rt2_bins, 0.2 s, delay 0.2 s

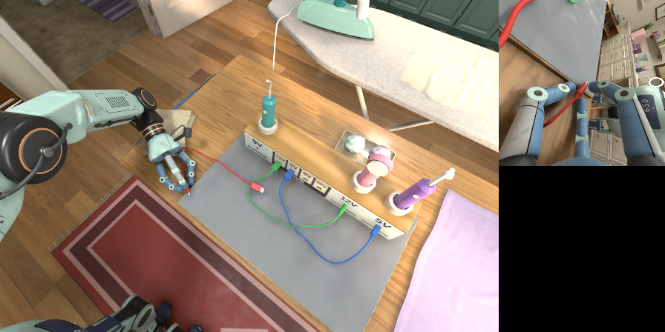R 492 42 24, -40 -79 -45, -88 19 44, 24, tips 0 -20 146, 18 10 147, -17 10 147. Base. Camera 364 -270 661, 37 25 -89, 51 -86 -3

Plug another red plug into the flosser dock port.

0 128 128 128 128 128 128 229 128 130 128 126 127 128 130 127 128 128 128 128
